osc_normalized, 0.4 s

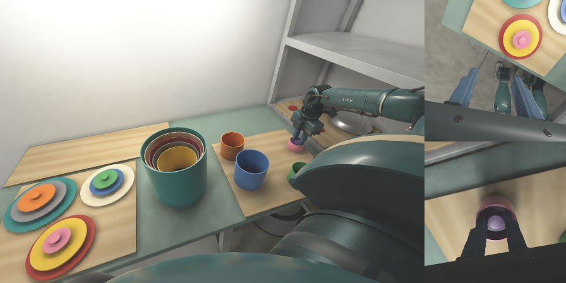R 330 -644 52, 1 0 -100, -95 30 -1, 26. L 420 274 282, 0 0 -100, 0 -100 0, 50. Base. Head -35 42. Camera 98 -48 528, 61 -43 -67, -57 -82 0

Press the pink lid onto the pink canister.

[0.042, 0.145, 0.283, 0.005, 0.004, 0.069, 0.53, 0.000, 0.000, 0.000, 0.000, 0.000, 0.000, 0.08, 0.000, 0.000, 0.000, 0.000, 0.000]
